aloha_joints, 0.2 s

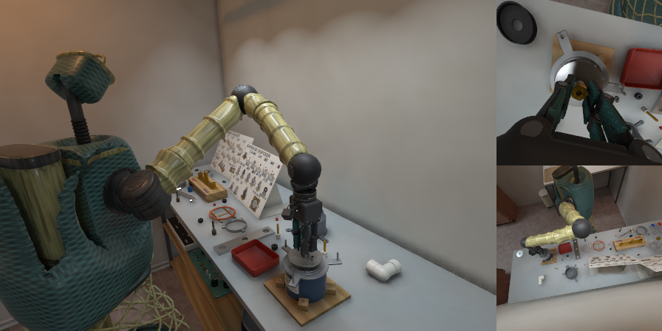R joints 118 10 -91 129 70 -70 82, 216 -688 174, 0 0 -100, 60 80 0, 25. Torso joints 531. Base. Camera -473 -921 667, 82 48 -32, 49 -87 -7
[2.056, 0.166, -1.591, 2.257, 1.226, -1.225, 1.423, 0.22, 0.531, 0.000, 0.000, 0.000]

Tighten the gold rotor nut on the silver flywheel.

[1.985, 0.167, -1.618, 2.252, 1.259, -1.298, 1.865, 0.10, 0.531, 0.000, 0.000, 0.000]
